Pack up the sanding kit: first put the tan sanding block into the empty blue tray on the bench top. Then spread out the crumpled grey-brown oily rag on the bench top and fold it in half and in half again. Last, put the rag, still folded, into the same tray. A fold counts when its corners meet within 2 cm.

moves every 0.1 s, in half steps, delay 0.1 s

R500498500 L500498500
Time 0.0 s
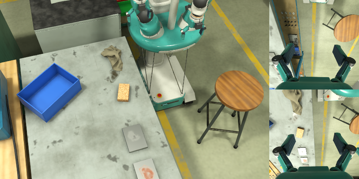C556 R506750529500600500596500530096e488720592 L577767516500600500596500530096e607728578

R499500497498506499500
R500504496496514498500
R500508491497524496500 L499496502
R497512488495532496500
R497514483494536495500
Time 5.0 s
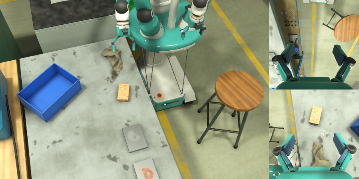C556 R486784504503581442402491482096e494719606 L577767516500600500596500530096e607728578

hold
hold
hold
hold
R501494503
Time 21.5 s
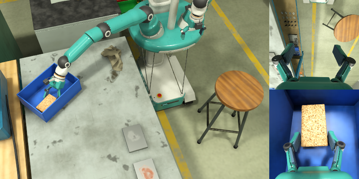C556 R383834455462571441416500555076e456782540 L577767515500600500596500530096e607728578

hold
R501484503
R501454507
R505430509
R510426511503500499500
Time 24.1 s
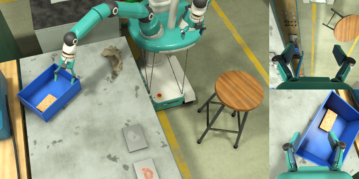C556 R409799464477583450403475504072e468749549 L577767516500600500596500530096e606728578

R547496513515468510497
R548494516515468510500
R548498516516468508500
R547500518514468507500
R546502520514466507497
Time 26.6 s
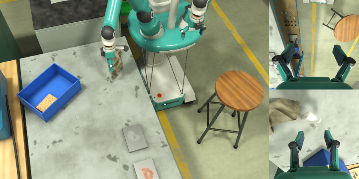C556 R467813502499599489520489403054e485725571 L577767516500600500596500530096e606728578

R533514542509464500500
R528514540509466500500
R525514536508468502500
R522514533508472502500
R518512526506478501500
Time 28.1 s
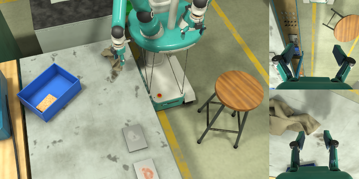C556 R478820517500600500562500421050e488722577 L577767516500600500596500530096e607728578

R500508500500498500500
R499522497500496500500
R497534496500496500500
R499540497500496500500
R500542500
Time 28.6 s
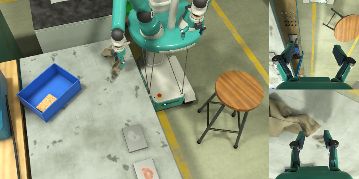C556 R478825517500600500563500423050e486723574 L577767516500600500596500530096e607728578

R502540501
R502532501
R502520501
R502508501
hold
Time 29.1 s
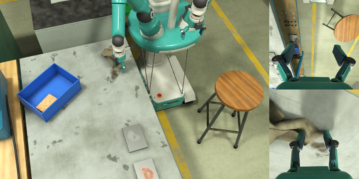C556 R479835517500600500564500423050e484726567 L577767515500600500596500530096e607728578

hold
hold
R500498500
R500500500
R499502502
R499502502
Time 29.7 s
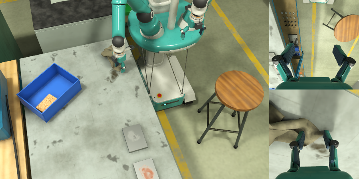C556 R479836517500600500564500423050e484727567 L577767516500600500596500530096e607728578

R500504500
R500502500
R500502500498498499497
R500502500498498499494
hold
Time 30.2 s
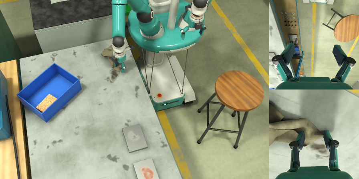C556 R479836517500600500565500424051e484727567 L577767516500600500596500530096e607728578

R500502500501500498500
hold
R500502500498500499496
R500502500498500499500
R500504500499500497495
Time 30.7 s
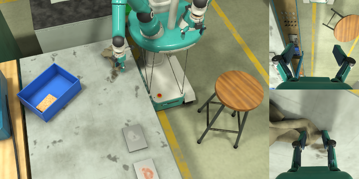C556 R479836517499600500565500424042e484727567 L577767516500600500596500530096e607728578

R500502500
hold
R502502501500500500500
R502502501500500500496
hold
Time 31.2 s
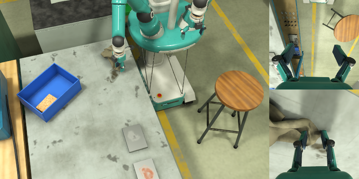C556 R479836517499600501564501424036e484727567 L577767516500600500596500530096e607728578

R500502500498500499495
hold
hold
hold
R501504498499500497496
hold
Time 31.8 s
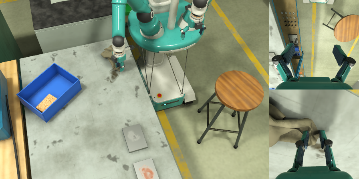C556 R479836517499600500564501424029e484727567 L577767516500600500596500530096e607728578

R500502500
hold
R502502501500500500496
hold
hold
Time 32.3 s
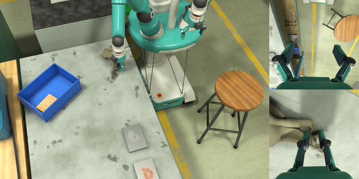C556 R479836517500600500564500423022e484727567 L577767516500600500596500530096e607728578

hold
R500502500499500497495
hold
R500504500500500500500
hold
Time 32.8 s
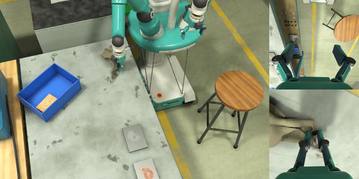C556 R479836517500600500564500423017e484727567 L577767516500600500596500530096e607728578

R502502501
hold
R500502500498500499496
hold
hold
hold
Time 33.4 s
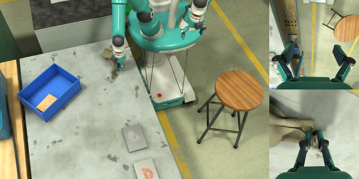C556 R479836517500600500564500423013e484727567 L577767516500600500596500530096e607728578

R500502500501500498497
R500502500501500498497
hold
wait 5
R502504501
hold
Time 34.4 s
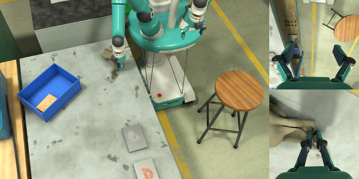C556 R479836517500600500564500423010e484727567 L577767516500600500596500530096e607728578

R500502500
hold
hold
hold
hold
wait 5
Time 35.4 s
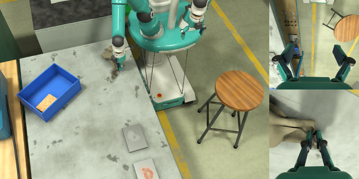C556 R479836517500600500564500423010e484727567 L577767516500600500596500530096e607728578

hold
hold
hold
hold
hold
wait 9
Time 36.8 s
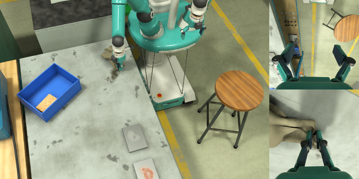C556 R479836517500600500564500423010e484727567 L577767516500600500596500530096e607728578

hold
hold
hold
hold
hold
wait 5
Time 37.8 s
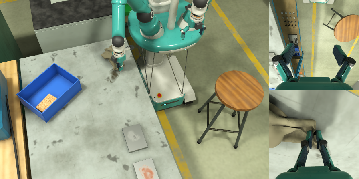C556 R479836517500600500564500423010e484727567 L577767516500600500596500530096e607728578

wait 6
R502504501500500500497
hold
R500502500
hold
R500502500500500500497
hold
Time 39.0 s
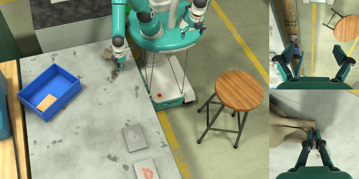C556 R479836517500600500564500423005e484727567 L577767516500600500596500530096e607728578

hold
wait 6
R502504501
hold
hold
R500484500
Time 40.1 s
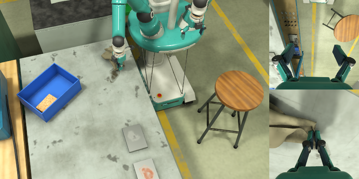C556 R479836517499600500564500423003e484727567 L577767516500600500596500530096e607728578

R499468502
R497452501
R497442501
R496440500
R494440499498500499500
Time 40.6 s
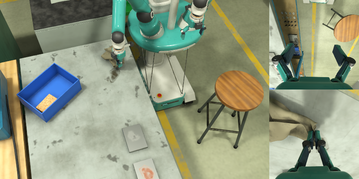C556 R478827517500600500564500423003e486724572 L577767516500600500596500530096e606728578

R491440496497502501500
R489442495497502501500
R489444495496502500500
R490442498495504502500
R492442498496504503500
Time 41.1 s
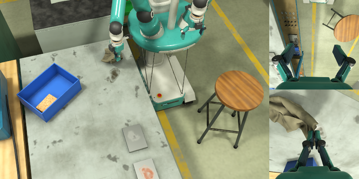C556 R476811515499600497563498423003e488721580 L577767516500600500596500530096e606728578

R495440497497504501500
R494440495496504500500 L500498500
R493440497495502502500
R495440496495502502500
R497438492497504501500
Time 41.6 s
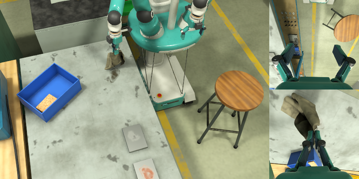C556 R474795514498600493561496421003e490719587 L577767515500600500596500530096e607728578

R495438491497504501500
R493440492495502502500
R493440492495502502500
R494440490495504502500
R497442488495504502500
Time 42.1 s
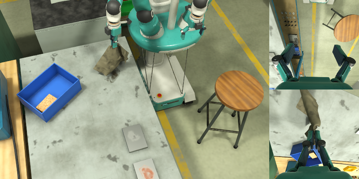C556 R473779512496599489559493419003e491719589 L577767516500600500596500530096e607728578

R498442486495504502500
R496440485495502502500
R493440486492502503500
R494440484492502503500
R494442484495504502500
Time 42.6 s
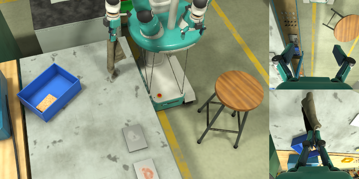C556 R472763508493598483556489418003e490719587 L577767515500600500596500530096e607728578

R497448488495504502500
R500454491495502502500
R501462494
R498474495497502501500
R497486496
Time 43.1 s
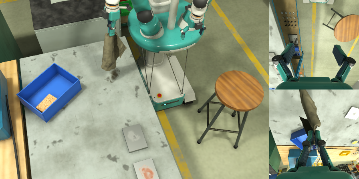C556 R471750505491597479555487417003e490720582 L577767516500600500596500530096e607728578

hold
hold
hold
hold
hold
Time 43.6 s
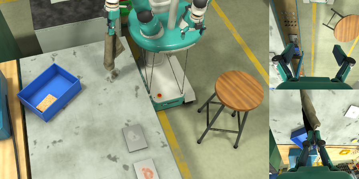C556 R471748504491597478554486417003e490720581 L577767516500600500596500530096e607728578

hold
hold
hold
hold
hold
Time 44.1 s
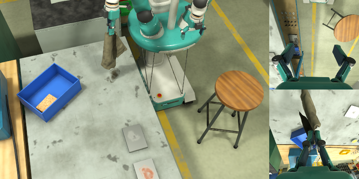C556 R471748504491597478554486417003e490720581 L577767515500600500596500530096e607728578

hold
hold
hold
hold
hold
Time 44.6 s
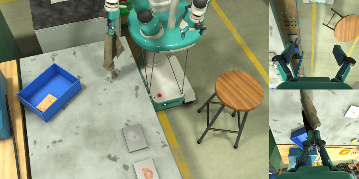C556 R471748504491597478554486417003e490720581 L577767515500600500596500530096e607728578

hold
hold
hold
hold
hold
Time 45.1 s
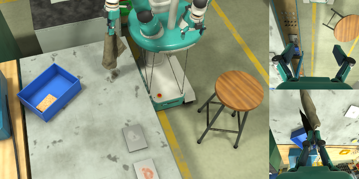C556 R471748504491597478554486417003e490720581 L577767515500600500596500530096e607728578

hold
hold
hold
hold
hold
